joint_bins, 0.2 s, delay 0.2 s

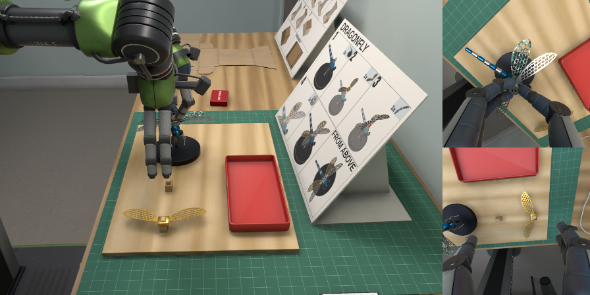R joints 11 5 86 40 -97 83, 492 -226 158, 0 0 -100, -1 -100 0, 126, tips 0 -75 146, 12 74 147, -12 74 147. L joints -29 7 77 14 -45 159, 499 -34 117, 0 -1 -100, 72 -69 1, 5, tips 0 11 144, 12 -9 145, -12 -12 145. Torso joints 841. Base. Camera 569 -835 544, 3 84 -54, 100 -4 0

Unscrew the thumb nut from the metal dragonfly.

128 128 128 128 128 128 255 128 128 128 128 128 128 128 128 128 128 128 128 128 128 128 12 128 140 132 128 120 131 128 117 132 128 128 128 128
